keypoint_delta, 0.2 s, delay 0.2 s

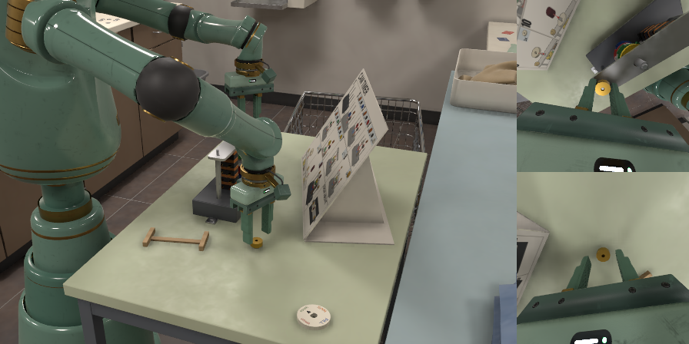R 1 625 987, 0 100 0, -69 0 -73, 46. L -20 497 1304, 0 100 -1, -93 0 -36, 26. Base. Camera 662, 0 44 90, 100 0 0

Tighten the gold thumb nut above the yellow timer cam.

R500500500 L499499500487501498516501504 B500500500
